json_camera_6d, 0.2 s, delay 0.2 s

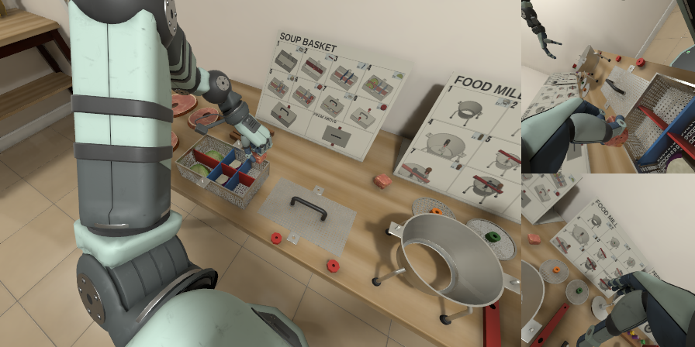R 501 93 291, 0 61 79, 61 -63 48, 81, tips 13 -10 103, 18 89 104, 3 89 105, -11 90 102. L -9 -52 599, 8 52 85, -86 -40 32, 0, tips 35 -42 97, 17 -32 57, 5 -31 58, -9 -40 98. Base. Head 38 52. Camera 546, 0 -61 -79
{"right": {"position": [0.501, 0.093, 0.291], "rotation": [-0.791, -0.483, 0.374, 0.611, -0.626, 0.485], "gripper": 0.081, "thumb": [0.013, -0.010, 0.103], "index": [0.018, 0.089, 0.104], "middle": [0.003, 0.089, 0.105], "ring": [-0.011, 0.090, 0.102]}, "left": {"position": [-0.009, -0.052, 0.599], "rotation": [-0.502, 0.759, -0.415, -0.862, -0.396, 0.317], "gripper": 0.000, "thumb": [0.035, -0.042, 0.097], "index": [0.017, -0.032, 0.057], "middle": [0.005, -0.031, 0.058], "ring": [-0.009, -0.040, 0.098]}, "base": [0.000, 0.000, 0.000], "head": [0.658, 0.912]}

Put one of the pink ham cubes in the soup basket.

{"right": {"position": [0.502, 0.093, 0.292], "rotation": [-0.792, -0.482, 0.375, 0.611, -0.626, 0.485], "gripper": 0.081, "thumb": [0.013, -0.010, 0.103], "index": [0.018, 0.089, 0.104], "middle": [0.003, 0.089, 0.105], "ring": [-0.011, 0.090, 0.102]}, "left": {"position": [-0.024, -0.042, 0.608], "rotation": [-0.501, 0.758, -0.418, -0.862, -0.398, 0.313], "gripper": 0.000, "thumb": [0.028, -0.042, 0.098], "index": [0.017, -0.032, 0.057], "middle": [0.005, -0.031, 0.058], "ring": [-0.009, -0.038, 0.096]}, "base": [0.000, 0.000, 0.000], "head": [0.657, 0.912]}
